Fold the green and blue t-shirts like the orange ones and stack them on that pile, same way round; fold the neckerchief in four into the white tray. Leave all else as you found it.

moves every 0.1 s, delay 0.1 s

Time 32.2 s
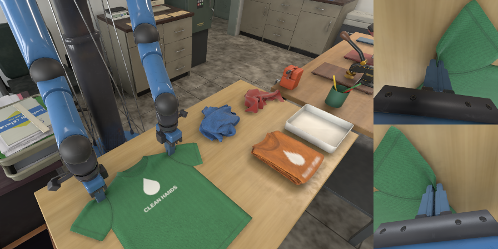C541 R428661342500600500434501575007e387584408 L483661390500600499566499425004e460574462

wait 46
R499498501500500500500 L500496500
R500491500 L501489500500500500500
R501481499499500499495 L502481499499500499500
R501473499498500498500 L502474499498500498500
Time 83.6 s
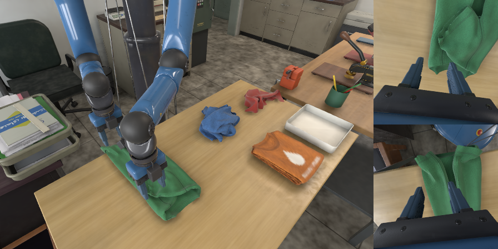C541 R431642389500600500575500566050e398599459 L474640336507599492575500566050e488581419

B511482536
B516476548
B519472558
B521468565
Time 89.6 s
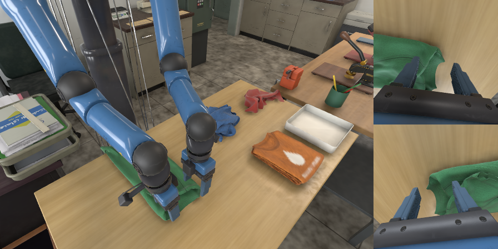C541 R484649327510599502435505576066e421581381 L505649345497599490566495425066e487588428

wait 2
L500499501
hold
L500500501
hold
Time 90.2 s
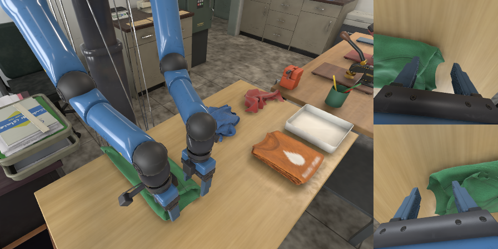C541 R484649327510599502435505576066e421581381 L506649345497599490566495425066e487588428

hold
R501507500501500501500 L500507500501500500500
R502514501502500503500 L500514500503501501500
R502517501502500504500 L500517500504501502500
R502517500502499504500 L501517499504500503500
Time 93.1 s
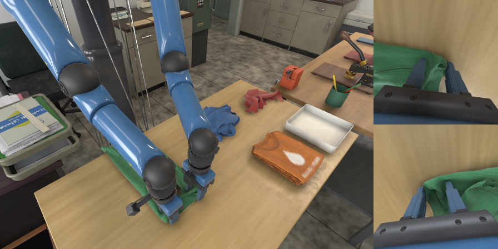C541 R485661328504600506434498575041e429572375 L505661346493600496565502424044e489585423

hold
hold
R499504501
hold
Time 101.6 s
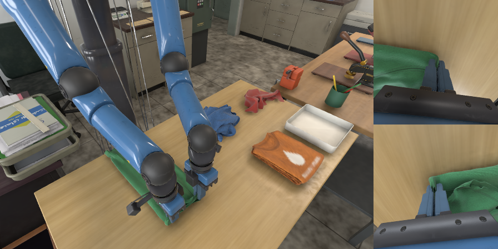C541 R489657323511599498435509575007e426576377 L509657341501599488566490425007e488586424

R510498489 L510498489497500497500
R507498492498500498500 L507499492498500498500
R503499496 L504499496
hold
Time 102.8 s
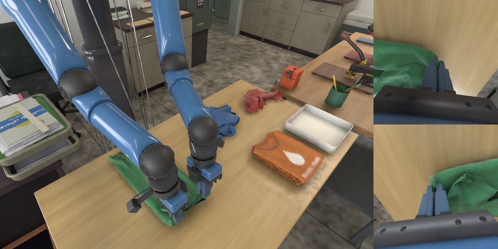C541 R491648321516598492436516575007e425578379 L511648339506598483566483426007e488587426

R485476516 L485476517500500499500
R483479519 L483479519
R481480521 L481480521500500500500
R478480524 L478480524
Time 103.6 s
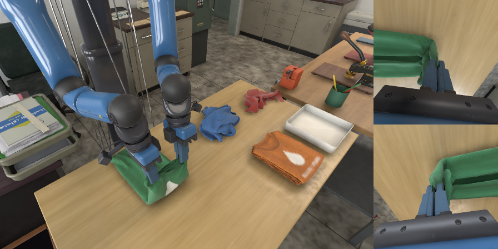C541 R472629342517598491436518575007e405594398 L492629360507598482565482427006e479596446

R475501526 L475500527
R475505527 L475505527
R475508528 L475508528
R475510528 L475510528
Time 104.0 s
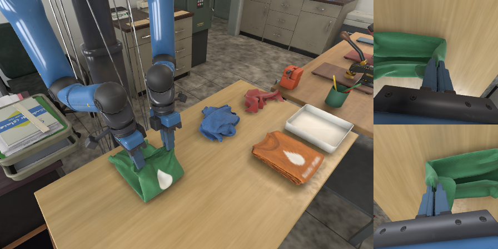C541 R462630352517598491436518575007e397598406 L483630371507598482565482426007e476599455

R476512526 L476512526
R479513523 L479513523
R481514521 L481513521
R483514518 L484514518
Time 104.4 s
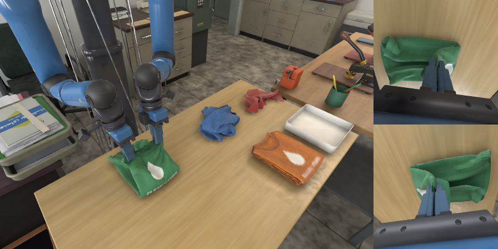C541 R452635364517598491436518575007e384600417 L473636382507598482565482427007e475600468

R485514516500500500500 L486515516499500500500
R487516514499500499500 L486515515
R488517514 L487516514
R488517513 L489518513500500499500
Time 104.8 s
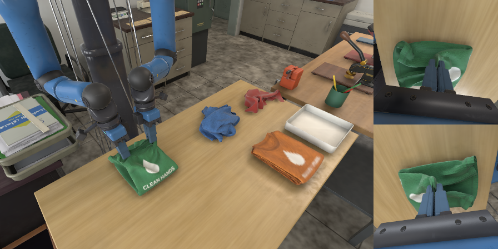C541 R446642371518598491436519575007e375600425 L466642389507598481565481427007e476600476

R490518511 L490519511499500499500
R492519509499500499500 L492519509
R493518507 L494518507499500500500
R495515505 L496515505
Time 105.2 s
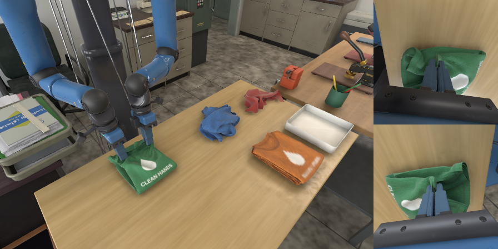C541 R441651375518598490437520575007e368599430 L462651393508598480565480427007e478600482

R498511503 L497511503
R499506501
L500501500
hold
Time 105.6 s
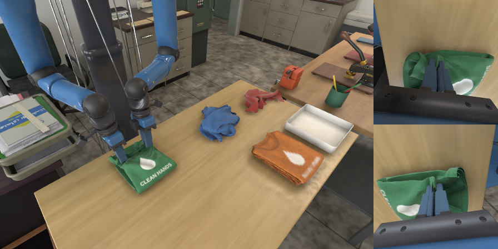C541 R440655376519598490437520575007e366598431 L461655395508598479565479427007e479599483

hold
R498501502500500500506 L498501502501500500503
R497502504500500501516 L497502504501500500517
R496502505501500501500 L496502505501500501500
R494501506502500501528 L495502506502500502528
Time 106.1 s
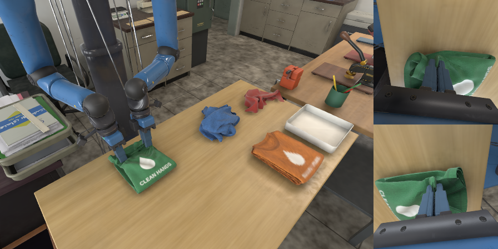C541 R440655378518598490436519575012e365598432 L460655396508598480565480427007e479599483

R494500506502500502500 L494501507502500502500
R494500507502500502509 L493500507502500502515
R494500508503500502500 L493500508503500502500
R492500509503500503500 L492500509503501503500
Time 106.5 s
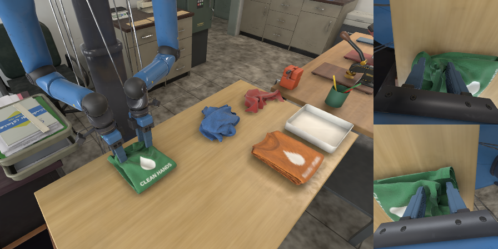C541 R437656381515599493436515575043e364598433 L457656399505598483566484426043e480599484

R489500512503499503500 L489500512503501503500
R487499515504499503505 L487499515504500503505
R488498513504500504500 L489498514504500504500
R491496510503500503508 L491496510504500504508
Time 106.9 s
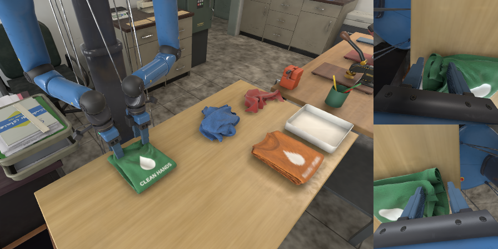C541 R432655386511599499435508576048e362597434 L453656404500599489566491425048e481599485

R494490507503500502500 L494490506
R497484503502500501505 L497484503501501501505
R502484498500500500500 L501484499500500500500
R505487495499500499503 L505486494499500499503
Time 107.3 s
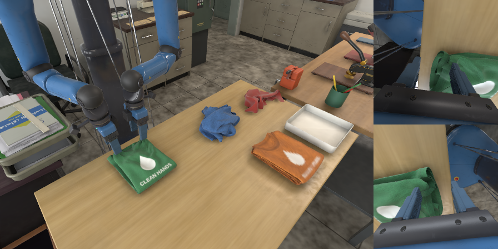C541 R430650388508600502435504576061e361596435 L451651407497600492566495425061e481599486

R507490493498500499500 L507489492499500499500
R507492493 L507493493499500499500
R504496495 L504497496
L501499498
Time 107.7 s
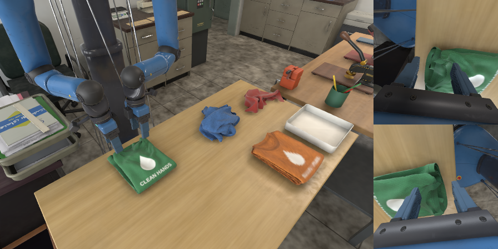C541 R433646386509600500435506576064e363597433 L453647404499599490566493425064e480599484

hold
hold
R500506500500500499500 L500506500
R501513498499500499500 L500513498499500499500
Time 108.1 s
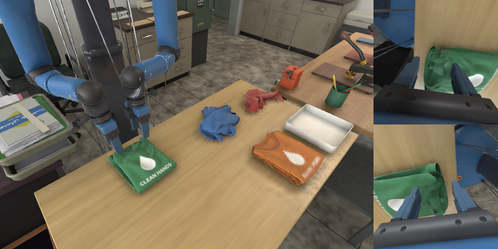C541 R433646385510600500435507576064e363597433 L453647403499599490566493425064e480599484

R501517497 L501518498
R500519498499500499500 L501519498499500499500
R500517499 L500517499
R500514500 L500514500
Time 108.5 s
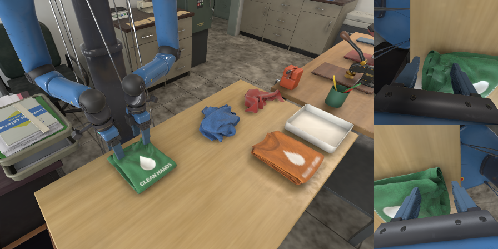C541 R433654384511599498435508576064e363597433 L454655402500599489566491425064e480599484

R500512500 L500512500
R500511500 L500511500
R500509500 L500509500
R500507500 L500507500
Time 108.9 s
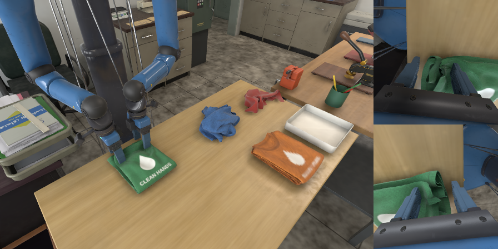C541 R433660384511599498435509576064e363597434 L454660402501599489566491425064e480599484

R500505500 L500505500
hold
L500505500
hold
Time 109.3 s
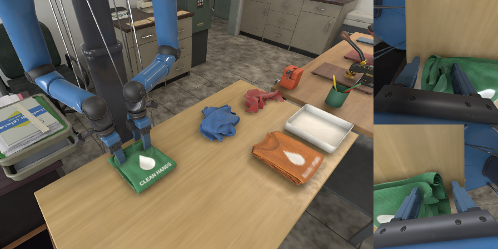C541 R433660384512599497435510575064e363597434 L454661402501599488566490425064e480599484

hold
R499504500501500500492 L500505501501500501492
R499504501501500500484 L499505501501500501484
R498504502501500501500 L499505502
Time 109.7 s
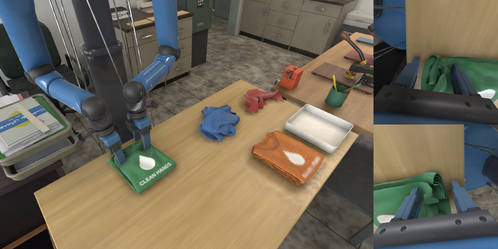C541 R433660384512599497435510576062e362597434 L453661402501599488566490425064e480599484

R498504502501500501478 L498505503501500500476
R496504503 L497505504
R496505504501500501490 L498505504501500501490
R496505504 L498505505502500501490
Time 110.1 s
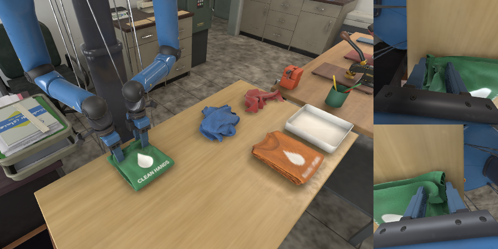C541 R433660385512599497435510576034e362597434 L453660403501599487566489425041e481599485

R495505504502500501490 L498505505502500501490
R495505504502500501490 L498505504502500501490
R495506504502500502490 L498505504502500501490
R496506504502500502490 L498505504502500501490
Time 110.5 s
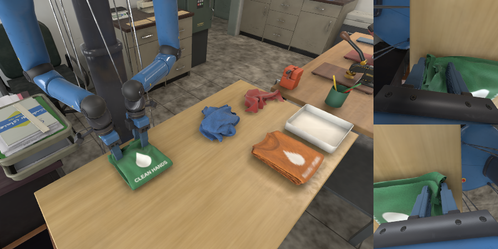C541 R432660385513599496435511576018e361596435 L452660403501599487566489425038e481599485

R496506504502500502492 L498506504502500501490
R495506504 L498505504502500500490
R495506504501500501495 L498505505502500500490
R495506504501500501495 L498506504502500501490
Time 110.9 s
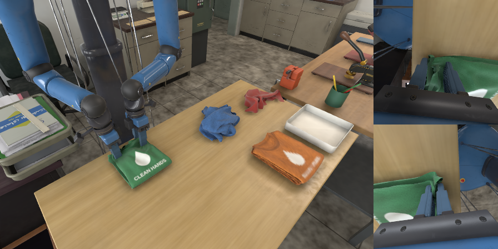C541 R432660386512599497435510576008e360596435 L452660404502599486566489426035e481599486

R496506504 L498505504503500501490
R496506504 L499506504503500501490
L499506503502500501490
L499506503502500501490
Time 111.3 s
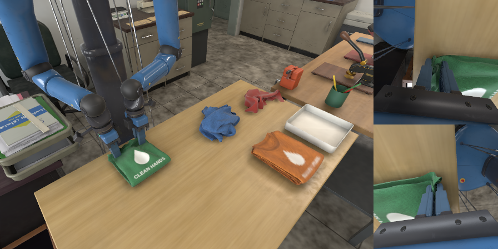C541 R431660387512599496435511576008e359596435 L451660405501599487566489426020e481599486

R497506502 L500506503502501501490
L500507503502501500493
L499507503502500500493
L499507503502500500495
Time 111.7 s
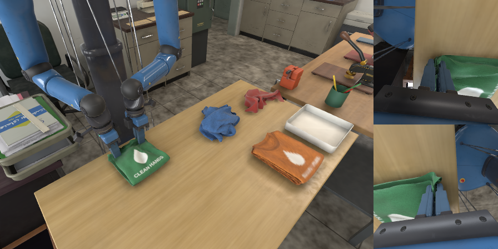C541 R431660387512599496435511576008e359596435 L451660405501599487566489425010e482599486

L500507503502500500495
L500507502502500501495
hold
hold
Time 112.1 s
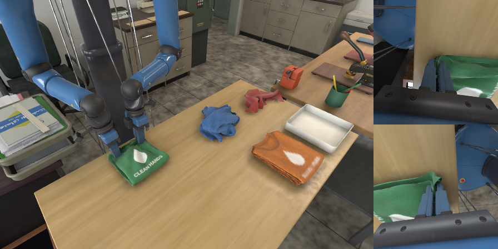C541 R431660387512599496435511576008e359596435 L451660405500599487566490426009e481599486

R497503502 L500504502
R497499502 L500500502501500499500
R499494500 L501495501
R501489499500500500500 L502490499
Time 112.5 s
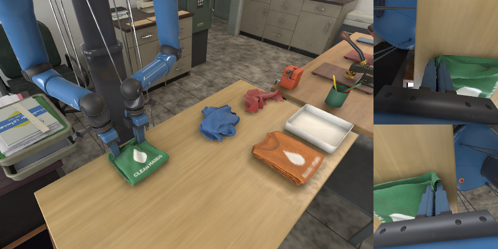C541 R431659387512599497435510576007e359596436 L451659405501599487566490426008e482599486

R502485498499500499500 L503485498499500499500
R503483497498500498500 L503482497498500498500
R505481495497500497500 L505481495497500496500
R506480492496500496500 L507480492495500495500
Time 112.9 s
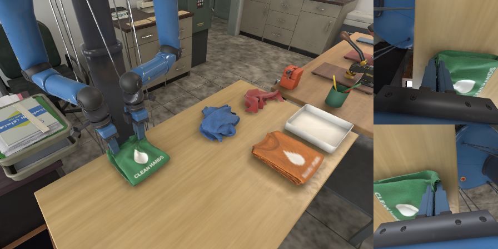C541 R432652386514599495436513576007e359596436 L452652404503599486566487426008e481599486

R508479490495500496500 L508479490495500496500
R509480490495500496500 L508479490496499496500
R508483492496500497500 L508483491496499497500
R506487494498501498500 L506488494497500498500
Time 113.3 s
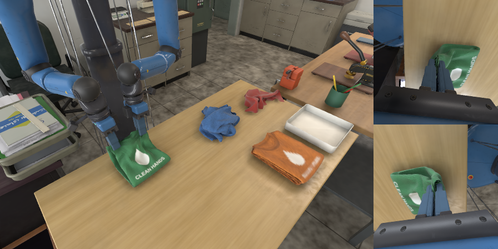C541 R436642381520597488437523574007e360596435 L456642399509597478565478428008e481599485

R503493496499501499500 L503493497
R501498498499500499500 L501498499499500499500
R500500500
hold
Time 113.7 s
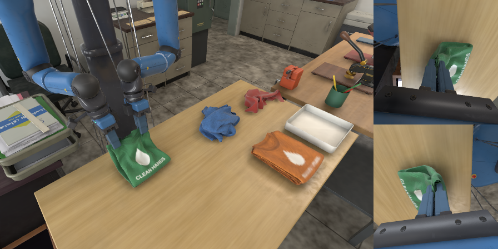C541 R436640380521597486438524574007e360596435 L457641399511597477565476428008e481599485

hold
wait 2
R503492496499500499500 L503491496499500499500
R507482492498500498500 L507482491498500498500
R511475487497500498500 L511475487497499497500
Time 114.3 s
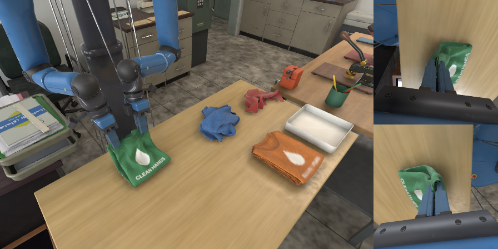C541 R437639380522597486438525574007e361596435 L458639398511597476565475428008e481599484

R514472483496501497500 L514471483496499496500
R517471480496501497500 L516471481496500496500
R518472479496500497500 L518473479496500496500
R518474478496500496500 L519475478496499496500
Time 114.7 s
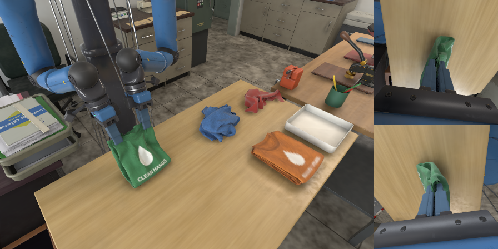C541 R443627373526595481439531573007e368599430 L463627391515595471564468430008e478600479

R519476477496500496500 L519476477496499496500
R520477474496500497500 L520477474496499496500
R522478471496501496500 L521477471496500496500
R524479468496501496500 L523478468496500496500
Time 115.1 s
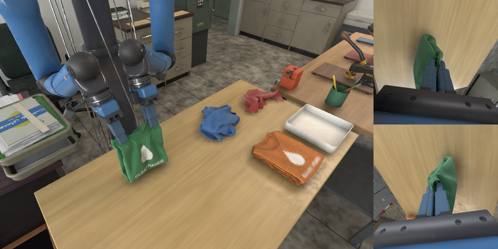C541 R451616362530592475441539571007e379600421 L472616380521592466563461432008e475600469

R524479465495500496500 L524479466495499496500
R524481464495500496500 L525481464495499496500
R525484464496501496500 L525483463495500496500
R524487464496501496500 L524487464495500496500
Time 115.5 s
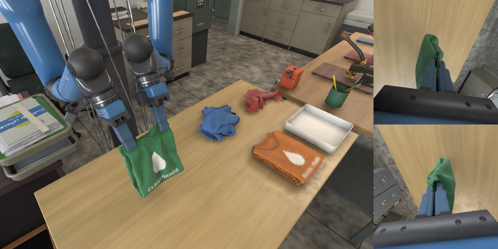C541 R462607347536588469444547569007e392599410 L483607365526588461561454435008e474598455

R524490465495501496500 L524491465495500496500
R523495467496502497500 L524495466496501496500
R522498469497504498500 L523497467496503497500
R521498469497505498500 L523498467497504498500
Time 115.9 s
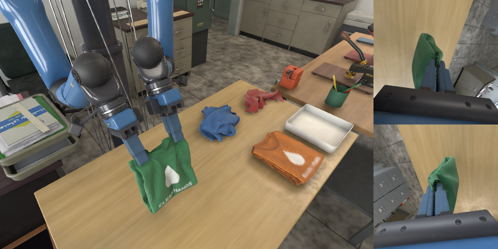C541 R473603331539585464448553567007e401596400 L493603349530584456558447438008e476595443

R521498470497504498500 L522499467497504498500
R521499470497504498500 L522499467497505498500
R521499471497505498500 L522499468497505498500
R520499472497505498500 L522499468497504499500
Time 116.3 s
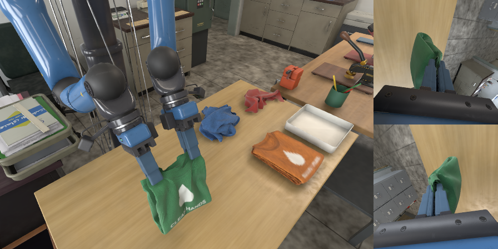C541 R482602317538582458454557568007e409591392 L504602334530582451552443436008e479592434

R520499472497505498500 L522499468497504498500
R520499472497505498500 L522499468497504498500
R520499473497505498500 L522499469497504498500
R518499475497504498500 L520499471497505498500
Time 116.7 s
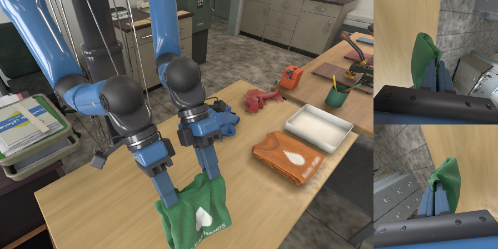C541 R491602304537580452460560569007e417585384 L514602320528579446547439436008e484586424

R516499479497504498500 L518499473497504499500
R513499483498503498500 L514500479497503499500
R509499488499502499500 L510500486498502499500
R504499494499502499500 L504500493
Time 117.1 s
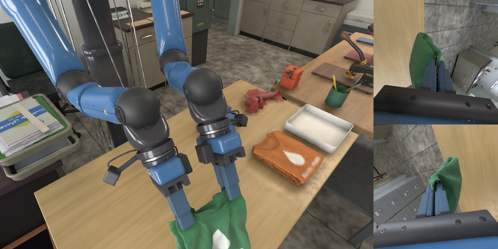C541 R498602294536577447466563569007e423579379 L522602308527577442542436435008e489580416

hold
hold
hold
hold
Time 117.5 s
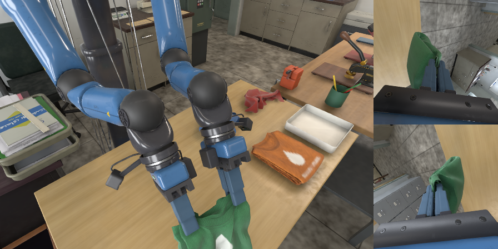C541 R499602292536576446467564569007e424578378 L524602306527576441541436436008e490579415

L500500500
B500502501
L500499500 B500509504
B501519507
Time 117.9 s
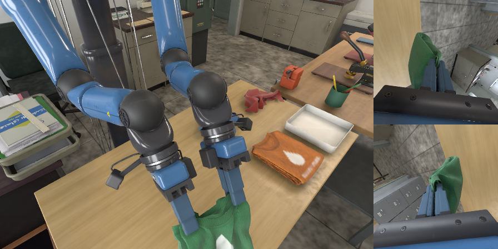C541 R500602292536576446467564569007e424578378 L524602306527576441541436436008e490579415

B502529511
B502538515
B501546518
L503500502499501500500 B501553520
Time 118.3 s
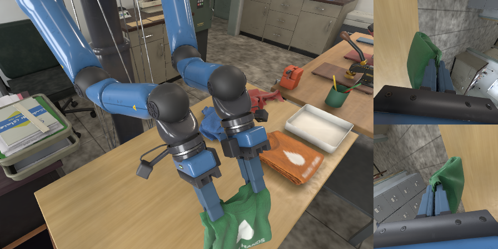C541 R515602300538576448465564568007e437578384 L539602314529576442543436437008e502579423

B502558522
B502560524
L500499501500500500500 B502561524
B502561524
